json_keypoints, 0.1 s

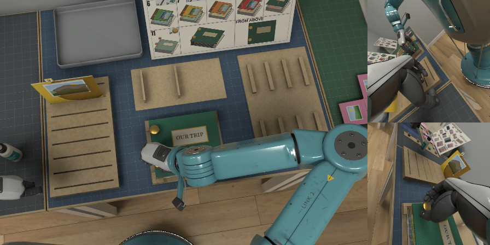R 382 -104 57, 0 0 -100, 63 78 0, 24, tips 13 27 124, 24 67 125, 5 65 125. L 345 227 94, 0 0 -100, -1 100 0, 23, tips 16 -20 106, 17 -73 107, 6 -44 74. Base. Camera 199 -143 979, 29 -4 -95, -14 -99 0
{"right": {"points": [382.1, -104.1, 176.8, 368.2, -121.1, 56.7, 396.0, -87.0, 56.8], "thumb": [13.3, 26.8, 124.4], "index": [23.7, 67.0, 125.1], "middle": [5.0, 64.7, 125.3]}, "left": {"points": [345.2, 226.6, 213.7, 344.9, 248.3, 93.8, 345.4, 205.1, 93.7], "thumb": [16.2, -20.3, 106.4], "index": [16.5, -73.0, 107.3], "middle": [6.5, -43.8, 73.9]}, "base": [0.0, 0.0, 0.000]}

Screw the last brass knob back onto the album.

{"right": {"points": [381.9, -104.0, 176.8, 361.4, -129.5, 56.8, 402.7, -78.6, 56.8], "thumb": [15.3, 16.8, 124.4], "index": [23.7, 76.0, 126.1], "middle": [6.0, 77.9, 124.3]}, "left": {"points": [345.2, 226.5, 213.6, 345.0, 248.2, 93.6, 345.4, 205.0, 93.6], "thumb": [16.3, -19.9, 106.8], "index": [16.4, -72.9, 107.2], "middle": [6.5, -43.9, 73.4]}, "base": [0.1, 0.0, 0.000]}
